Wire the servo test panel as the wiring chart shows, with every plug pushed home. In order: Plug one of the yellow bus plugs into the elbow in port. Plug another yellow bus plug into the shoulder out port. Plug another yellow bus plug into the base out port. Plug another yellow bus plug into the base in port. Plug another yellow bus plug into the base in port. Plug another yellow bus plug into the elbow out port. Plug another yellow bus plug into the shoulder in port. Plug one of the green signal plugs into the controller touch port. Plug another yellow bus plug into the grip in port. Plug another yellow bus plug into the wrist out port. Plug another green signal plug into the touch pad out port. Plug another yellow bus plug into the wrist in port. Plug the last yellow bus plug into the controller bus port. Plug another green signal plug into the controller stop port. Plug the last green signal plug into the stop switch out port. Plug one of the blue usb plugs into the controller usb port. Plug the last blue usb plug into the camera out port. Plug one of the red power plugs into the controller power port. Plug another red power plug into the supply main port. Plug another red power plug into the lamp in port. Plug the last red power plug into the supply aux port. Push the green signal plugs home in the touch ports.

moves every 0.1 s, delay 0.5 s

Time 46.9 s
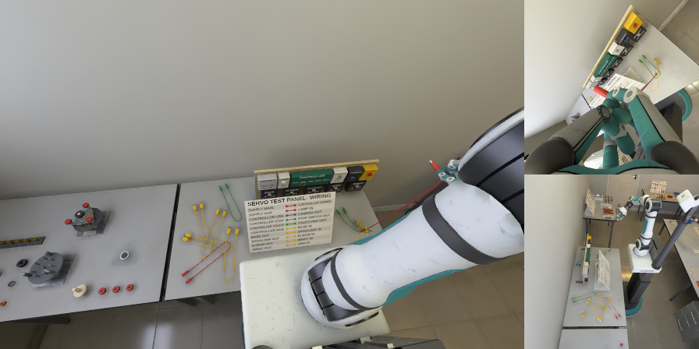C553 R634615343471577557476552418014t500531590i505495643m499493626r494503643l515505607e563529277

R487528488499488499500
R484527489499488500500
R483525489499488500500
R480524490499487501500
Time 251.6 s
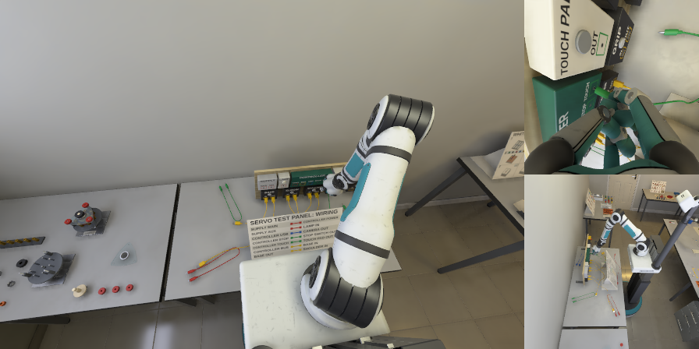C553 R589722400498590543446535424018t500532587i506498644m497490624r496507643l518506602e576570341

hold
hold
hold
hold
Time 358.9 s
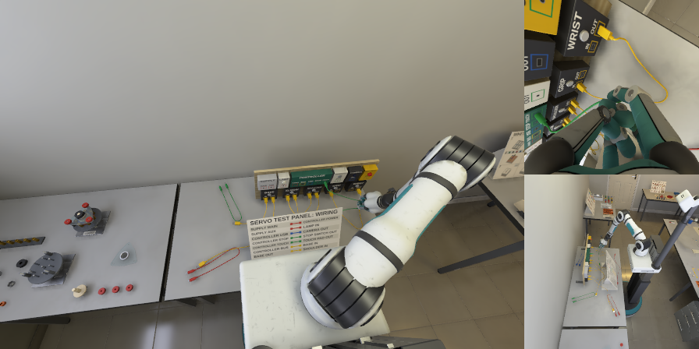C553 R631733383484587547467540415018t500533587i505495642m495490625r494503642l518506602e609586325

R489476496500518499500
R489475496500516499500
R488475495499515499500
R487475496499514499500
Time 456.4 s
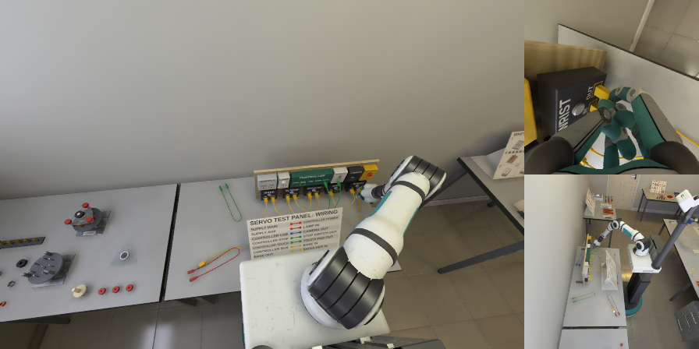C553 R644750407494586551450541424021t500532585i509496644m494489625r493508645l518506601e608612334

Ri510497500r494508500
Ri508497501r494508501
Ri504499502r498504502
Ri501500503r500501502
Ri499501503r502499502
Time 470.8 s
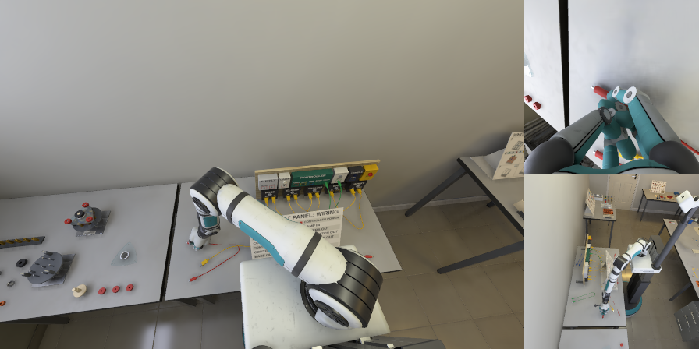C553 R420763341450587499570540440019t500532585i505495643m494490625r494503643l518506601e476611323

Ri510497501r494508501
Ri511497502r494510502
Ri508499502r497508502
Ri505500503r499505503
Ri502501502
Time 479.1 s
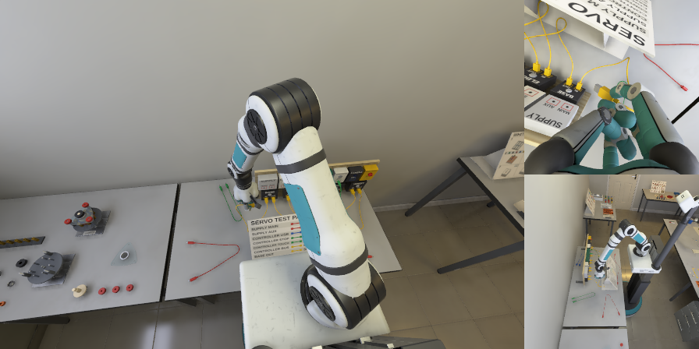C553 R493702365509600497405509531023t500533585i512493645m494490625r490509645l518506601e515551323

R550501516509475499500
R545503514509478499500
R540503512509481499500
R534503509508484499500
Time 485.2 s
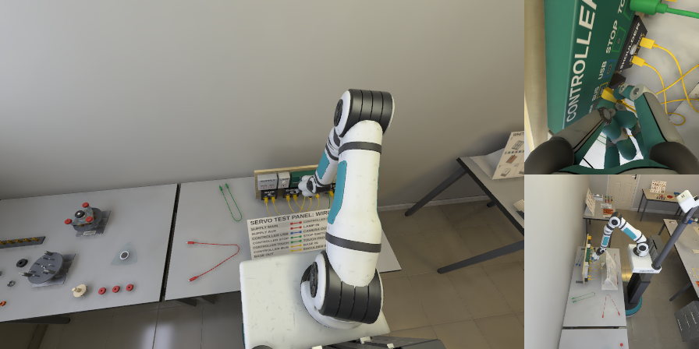C553 R559721400495586550451542424024t500532585i515498645m494490625r493513645l518506601e559568345

hold
R500499502
R500500499
R500500498
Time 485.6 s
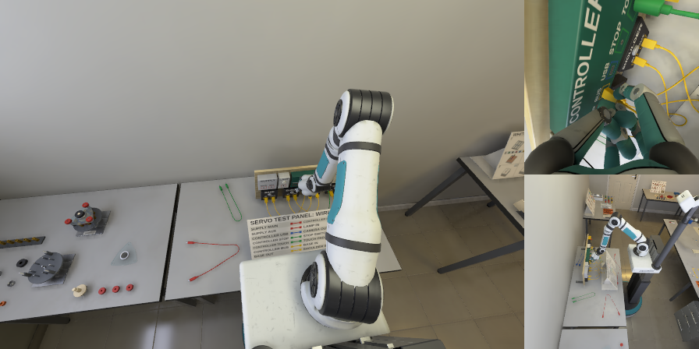C553 R559721401495586550451542424025t500533586i515498645m494489625r492513645l518506601e559568345

R500500497
hold
hold
hold
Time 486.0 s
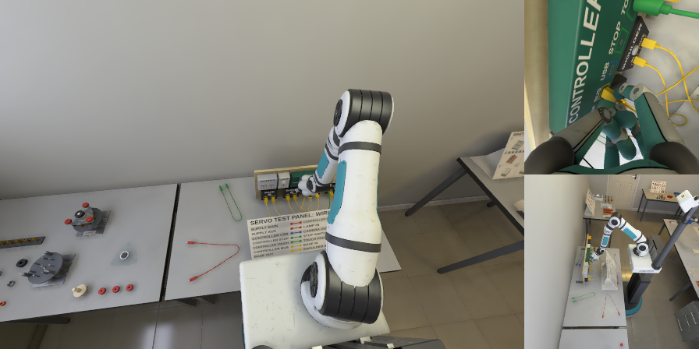C553 R559721400495586551451542424024t500532585i514497645m494490625r492513645l518506601e558568345

hold
hold
Ri510497500r494508500
hold
Ri510497500r494508500
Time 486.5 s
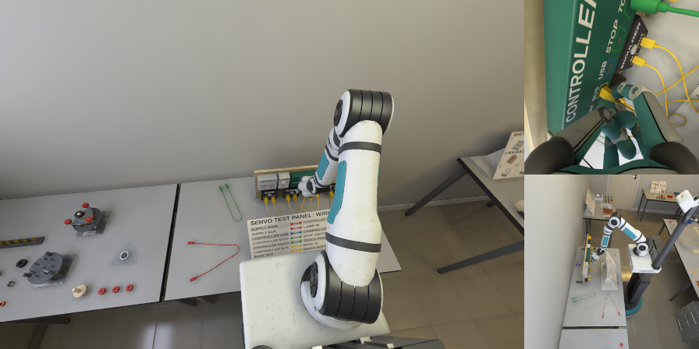C553 R559722399495586551451542424024t500533586i513495645m494489625r491510645l518506601e559569345

Rr495507500
R501499498i500500501r500501501
Ri497501502r502499502
Ri496502502r503497502
Rr503498501
hold
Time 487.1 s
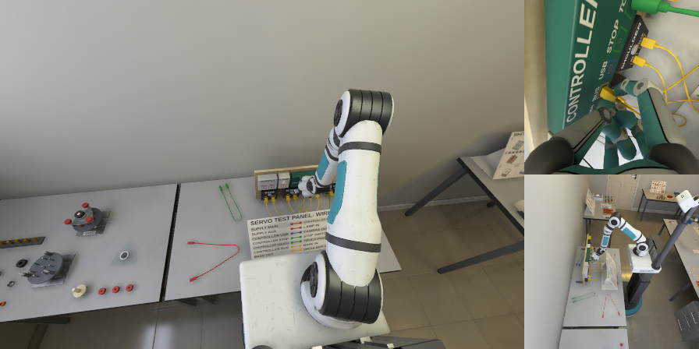C553 R559722399495586551451542424028t500532585i521492645m494490625r486517644l518506601e559568345

hold
R501490497
R500480495
R493470494498500502500
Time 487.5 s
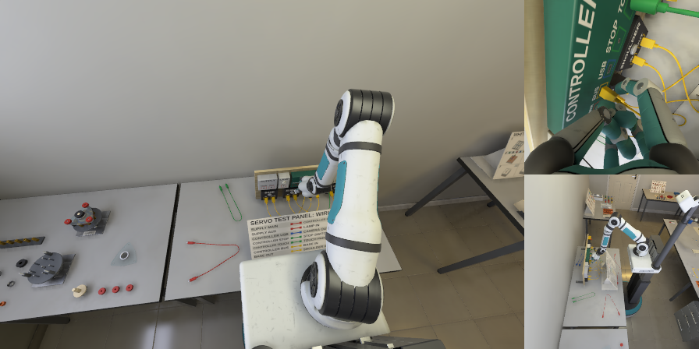C553 R559722399495586551451542424029t500533586i521493647m494489625r486518646l518506601e559568345

R484466494496500503500
R468471497495499503500
R454481500493497503500
R447490498492495501500
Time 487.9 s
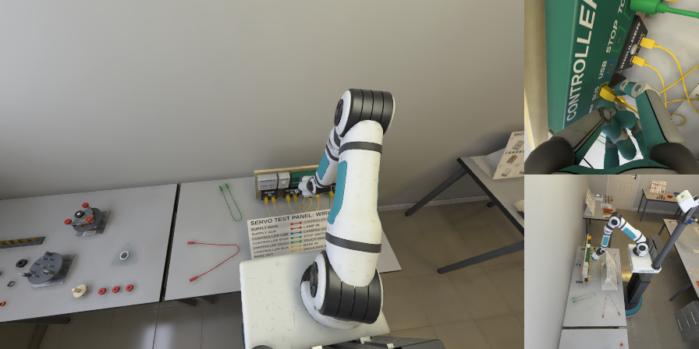C553 R559720398495586551451542424028t500532585i519494647m494490625r488517647l518506601e559567344

R447495494493493499500
R449492497496491497500
R453486504499489497500
R455480512502489497500
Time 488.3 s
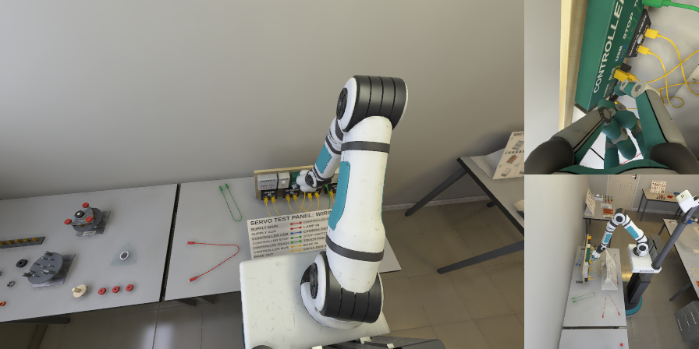C553 R551707397492588547450537422028t500533586i519494647m494490625r488517647l518506601e553556336

R456479518504489497500
R453488513504488497500
R449498506503487497500
R447501505503487498500
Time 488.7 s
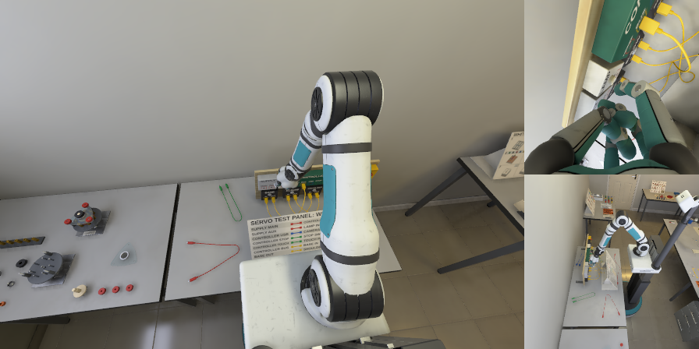C553 R529704396489592538458530414028t500532585i519494647m494490625r488517647l518506601e540552332

R448501506503488498500
R451509506503490498500
R456519505502492498500
R464530506501495499500
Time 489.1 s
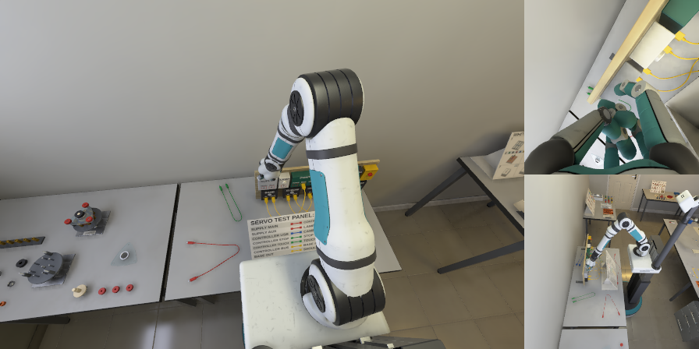C553 R508696402488591540476536410028t500533585i519494647m494490625r488517647l518506601e530551329

R470538507
R471540508
R469537510501502503500
R467536509501503505500
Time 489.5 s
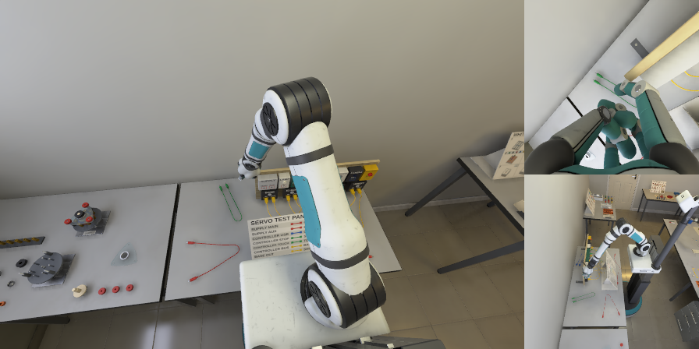C553 R485699405484590540493540408028t500533586i519494647m494489625r488517647l518506601e519556330

R467537507501504505500
R469538506501506505500
R471538506501507506500
R477537506502508506500
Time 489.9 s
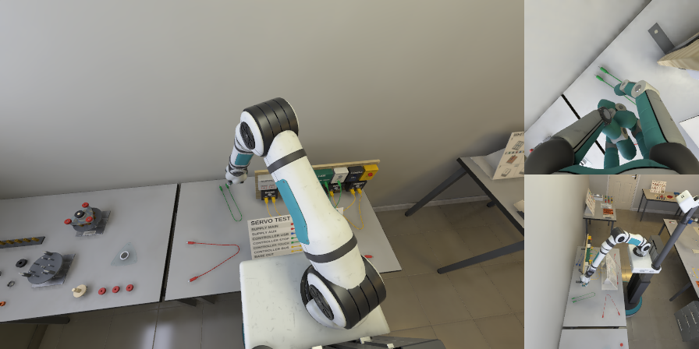C553 R470715408484591539498540408028t500533585i519494647m494490625r488517647l518506601e508571337

R484534506502508505500
R491527506502506504500
R496520505502504503500
R500510502
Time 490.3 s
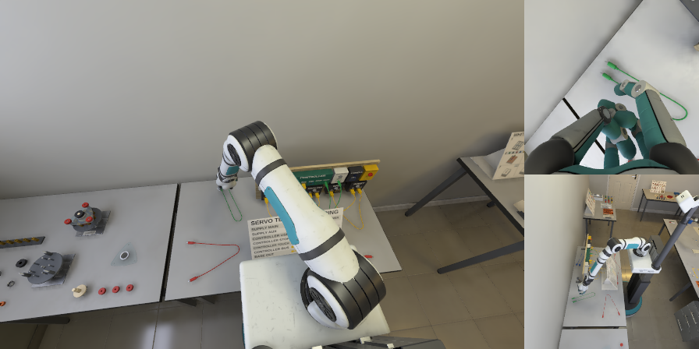C553 R455732411481589541490539409028t500533586i519494647m494489625r488517647l518506601e499590340

R501502500
hold
R502499499
hold
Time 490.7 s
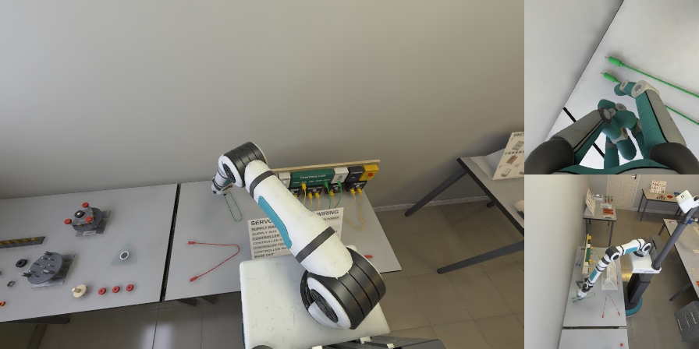C553 R447747414480587544478540411028t500532585i519494647m494490625r488517647l518506601e495607341

hold
hold
hold
hold
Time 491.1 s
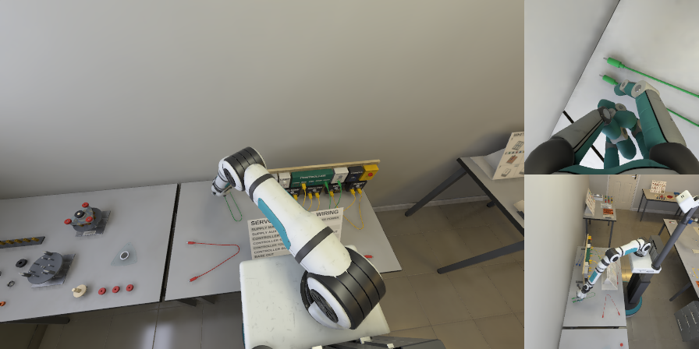C553 R446750415480587545476541412028t500533586i519494647m494489625r488517647l518506601e494611341

hold
R502498498
hold
hold
R502499498
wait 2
R501502501
R500506505500499500500
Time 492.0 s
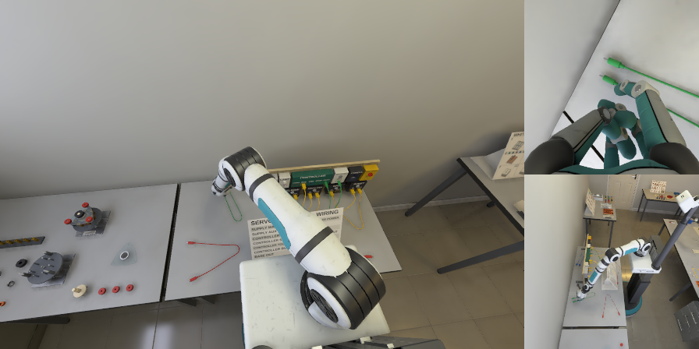C553 R447750415479587545476541412028t500533586i519494647m494489625r488517647l518506601e494610341

R498512509500497500500
R497517511501497501500
R498519509500498501500
R499518506
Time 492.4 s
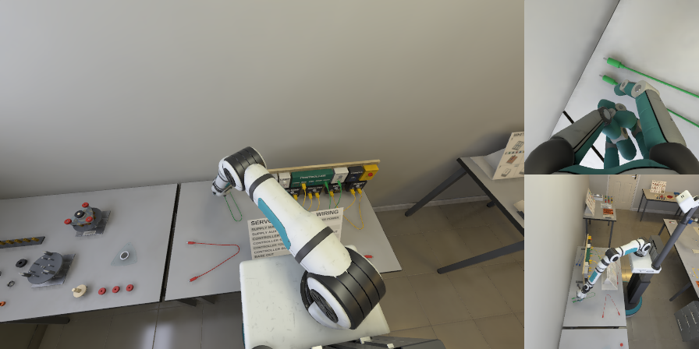C553 R447750415479587545476541412028t500532585i519494647m494490625r488517647l518506601e494610341

R500513503
R500508500
hold
hold
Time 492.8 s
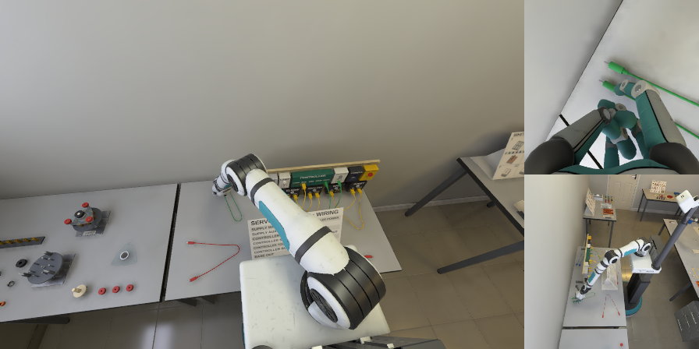C553 R445757419478586545479541411028t500533586i519494647m494490625r488517647l518506601e495618342

R502499499
hold
R502499498
Ri501500500
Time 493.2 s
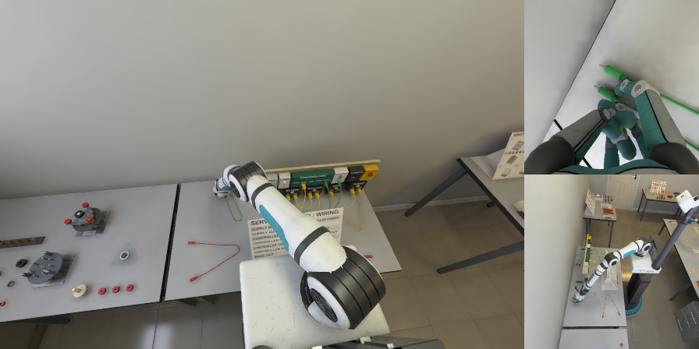C553 R444762421477587545479540411028t500532585i519494647m494490625r488517646l518506601e496627342

Ri502500500r500500501
hold
R502499498500499500500i503500500r500500501
R503499499500498500500i501500500
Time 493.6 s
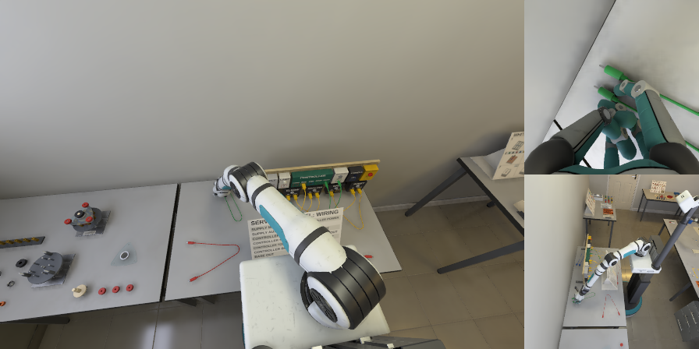C553 R444762421477587545479540411028t500533586i519494646m494489625r488516647l518506601e496627342

R503499499500497500500r500501500
Ri499501501r501502500
Rr501503499
Ri498501501r502504499
Ri499500501
Rr500502500
Ri501500500r498500501
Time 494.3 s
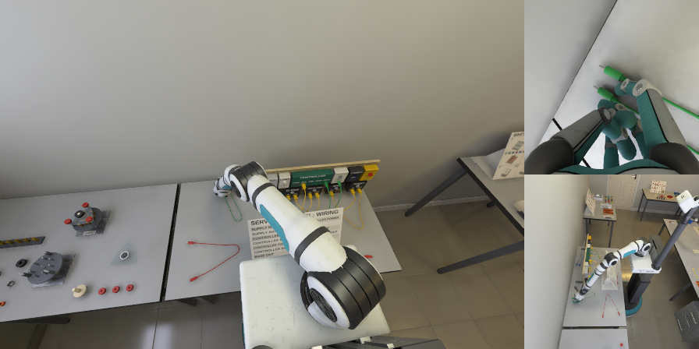C553 R445762421476587544481540410027t500532585i520494646m494490625r488515647l518506601e497627342

Ri503500500r497499502
Ri504500499r496497503
Ri506500499r497496503
hold
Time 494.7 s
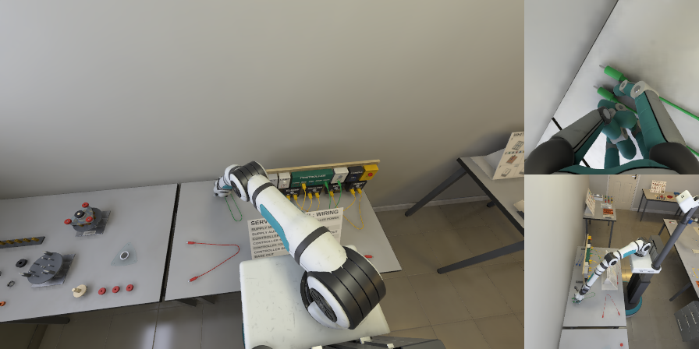C553 R445762421476587544482540410028t500533586i518494647m494489625r490518646l518506601e497627342

R502498499r501500501
Ri501500502r504504499
Ri498500502r505509498
Ri495500502r503513499
Ri493500501r501512499
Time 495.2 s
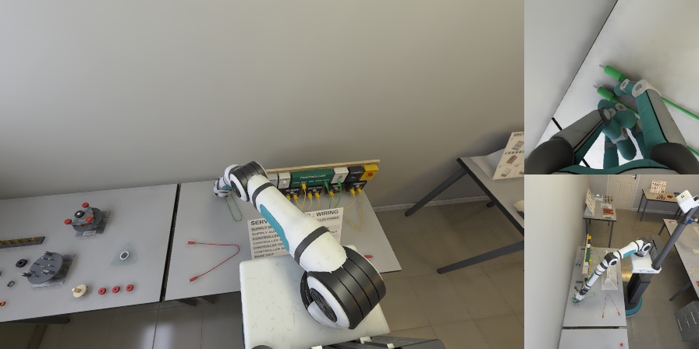C553 R445762421476587544482540410028t500532585i520494646m494490625r486515648l518506601e497627342

Ri492501500r499508499
Ri498501499r497503500
Ri502500499r495497502
Rr495488501
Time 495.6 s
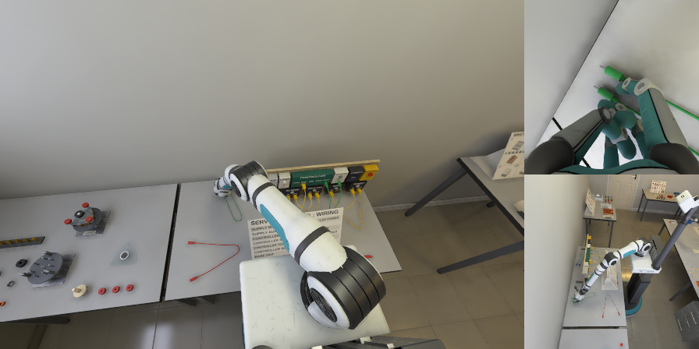C553 R445762421476587544482540410027t500533586i522494647m494489625r489516647l518506601e497627342

Rr496484500
Ri502500500r500488500
Rr503500501
R501498498r504506501
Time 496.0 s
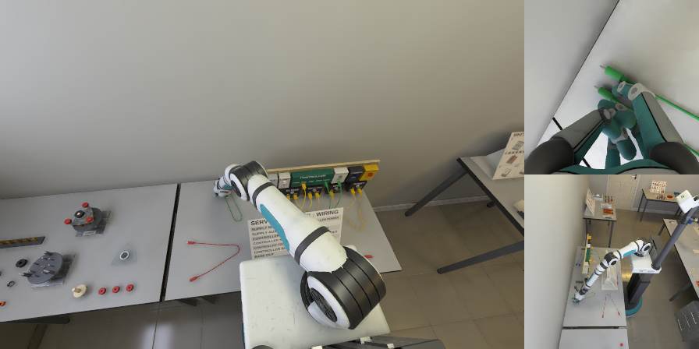C553 R445762421476587544482540410031t500532585i515494648m494490625r490523645l518506601e497627342

R500498498500499500500r503507500
Rr501505500
hold
hold
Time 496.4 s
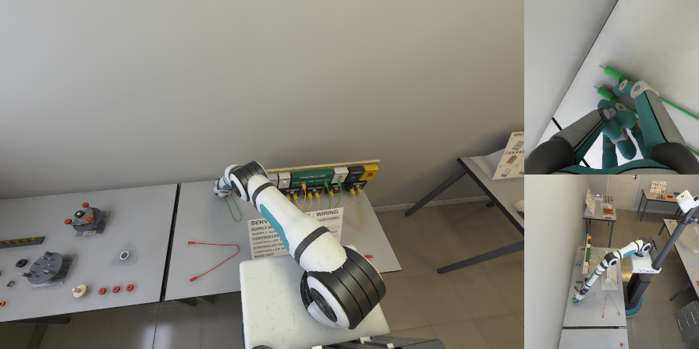C553 R445762421476587544482540410027t500533586i518494647m494490625r484509646l518506601e497627342

hold
Ri492503500r505494500
hold
hold
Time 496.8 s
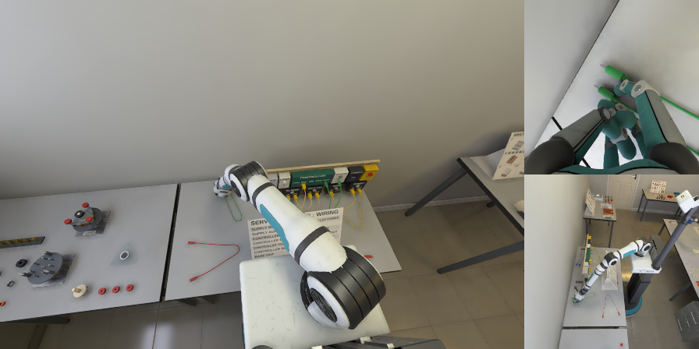C553 R445762421476587544483540410027t500532585i519494647m494490625r488515647l518506601e497627342

Ri497501499
hold
hold
hold
hold
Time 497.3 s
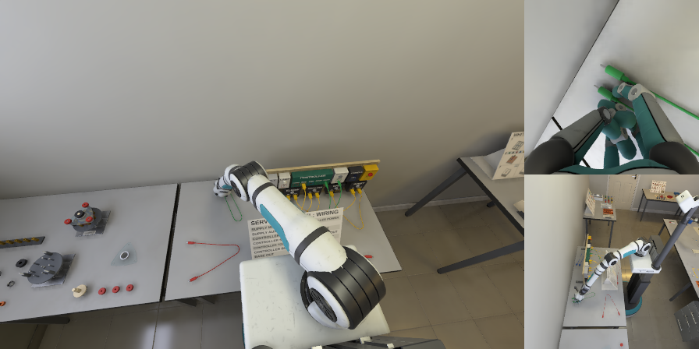C553 R445762421476587544483540410024t500533586i514496647m494490625r491512647l518506601e497627342

hold
R502499499
R502500499
hold
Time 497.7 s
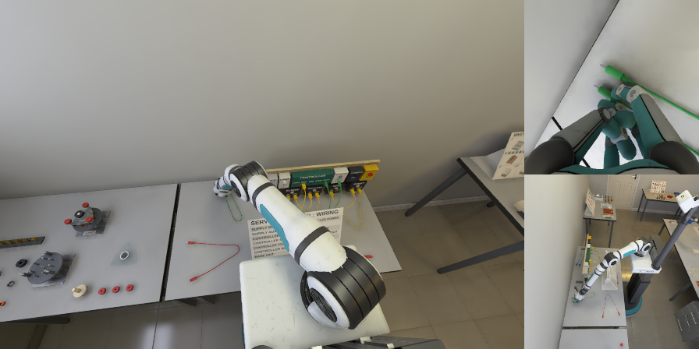C553 R445762421476587544483540410022t500532585i512496646m494490625r493510647l518506601e497627342

hold
hold
Rr500499500
hold
hold
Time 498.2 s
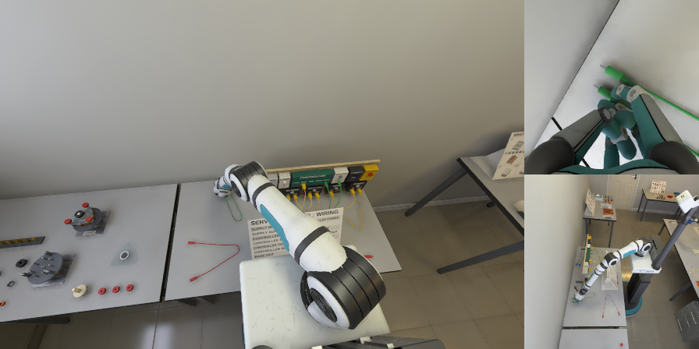C553 R445762421476587544483540410023t500533586i512496646m494490625r493510647l518506601e497627342

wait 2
Ri484505490r510487490
Ri482506488r510486489
Ri481506486r511486487
Ri482507485r513486485
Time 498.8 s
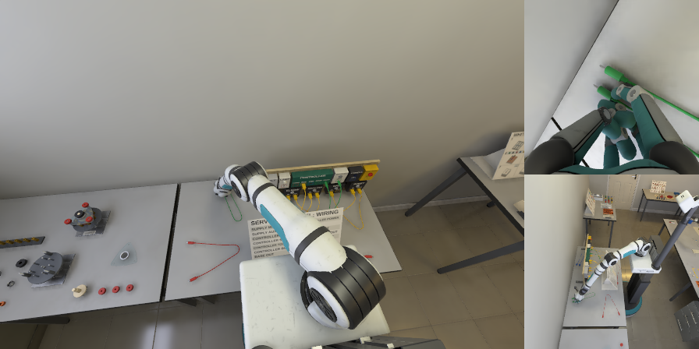C553 R445762421476587544483540410022t500533585i512496646m494490625r493509647l518506601e497627342

Ri483509485r515487485
Rr516488486
hold
hold
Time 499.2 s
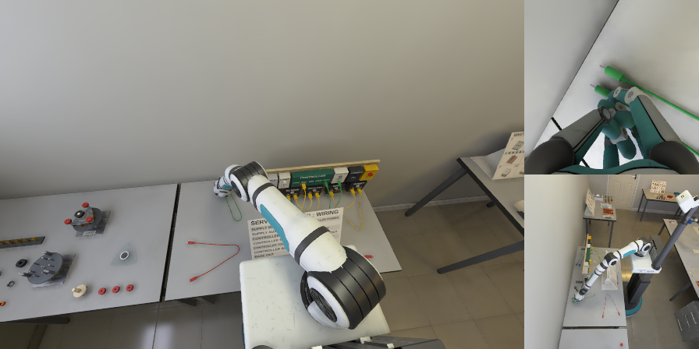C553 R445762421476587544483540410019t500533586i505497643m494489625r495503644l518506601e497627342

hold
R501488498
R501475498500501499500
R502462495499501498500
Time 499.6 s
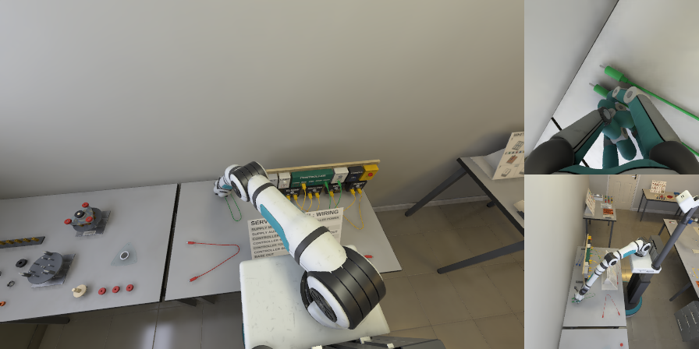C553 R445762421476587544483540410019t500532585i505495643m494490625r494502643l518506601e497627342

R503454490498501498500
R504448486498501499500
R505447483498501499500
R505446481498501499500
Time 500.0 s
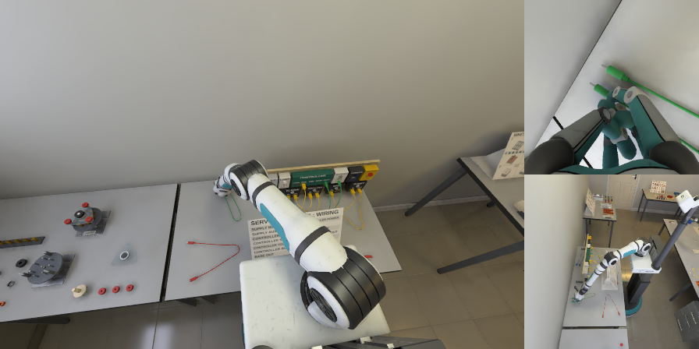C553 R445759421476587543483540410019t500533586i505496643m494490625r494503644l518506601e497626342

R505446479498501500500
R505446478
R505447477
R505447476
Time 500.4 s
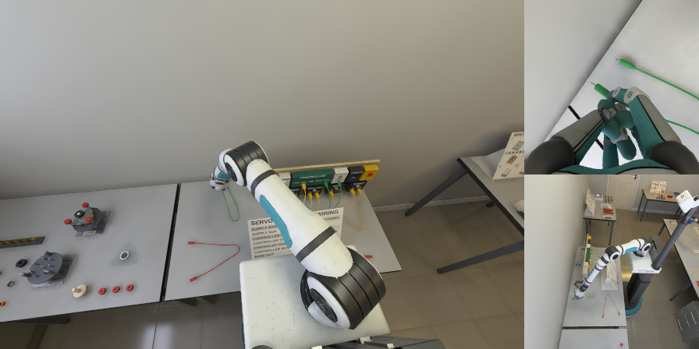C553 R445739417478588542482539410019t500532585i505496643m494490625r493503644l518506601e496606342

R506448475
R507451471
R507454466499499499500
R508458461498497499500
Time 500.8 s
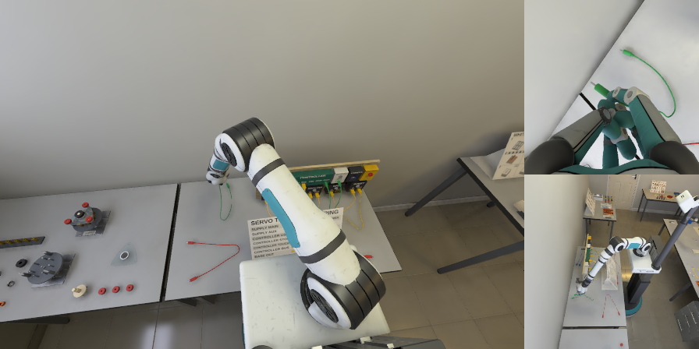C553 R447716410479589541481537409019t500533585i505496643m494490625r493503644l518506601e498582336

R509463456498497499500
R510469451498497498500
R511473448498496498500
R511477446497495498500
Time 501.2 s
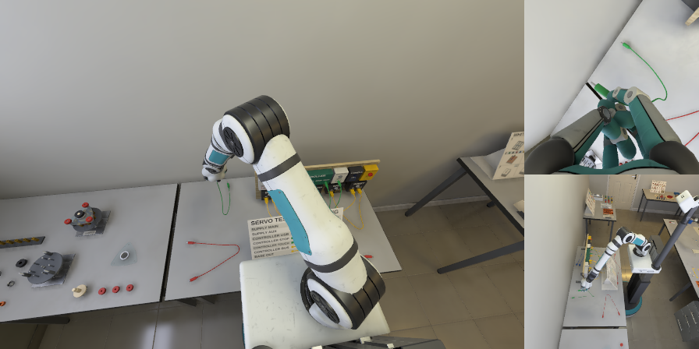C553 R449694398479589541481537409019t500533585i505496643m494490625r493503644l518506601e503561325

R511481445497494497500
R512484444497493498500
R513486444497493498500
R515488444497492498500
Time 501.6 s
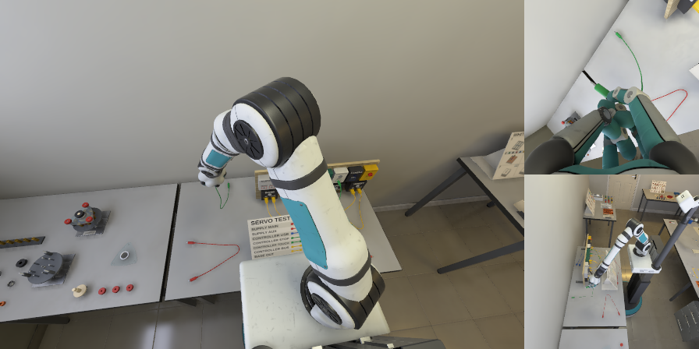C553 R452679379479590538486535407019t500533585i505496643m494490625r493503644l518506601e510545311

R518492448498492499500
R527498472498497499500
R535504501498502500500
R533508528500506501500
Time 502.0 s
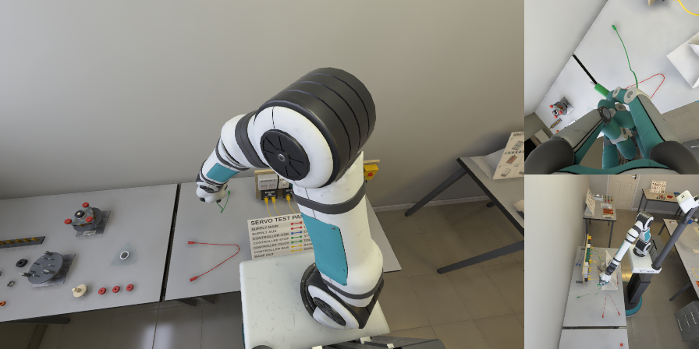C553 R457671356478592533496533406019t500533586i505496643m494489625r493503644l518506601e519535296

R527509545501509502500
R525510551502510502500
R527511551503509502500
R532512547502509501500
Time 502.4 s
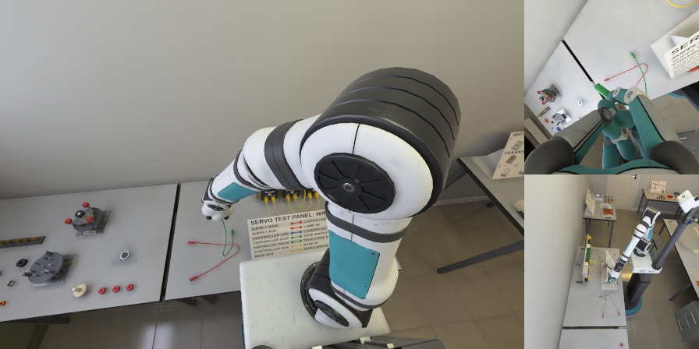C553 R466668341477593529503531405019t500533585i505496643m494490625r493503644l518506601e529530285

R535512542502508501500
R531510530501506501500
R525506518501504500500
R521504512500504500500
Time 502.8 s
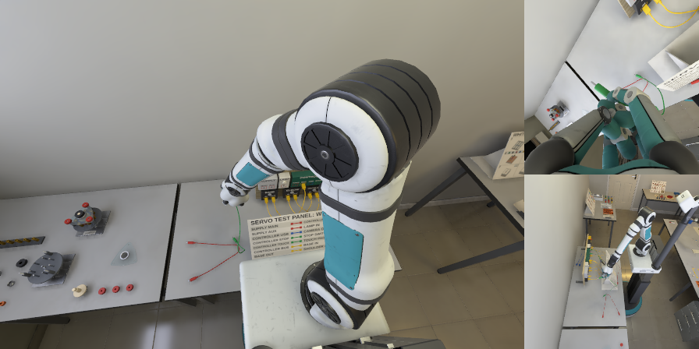C553 R478673359478592533490532406019t500533586i505496643m494489625r493503644l518506601e529531292

R520505511500504500500
R522506513500503499500
R533511514500505499500
R545515514500507499500
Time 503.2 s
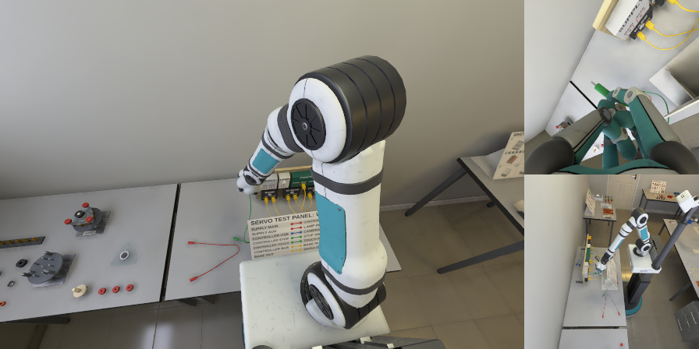C553 R491680374481591537480533408019t500532585i505496643m494490625r493503644l518506601e529535303

R551516512500507499500
R553515509500507499500
R554514506500508499500
R554513505500507499500
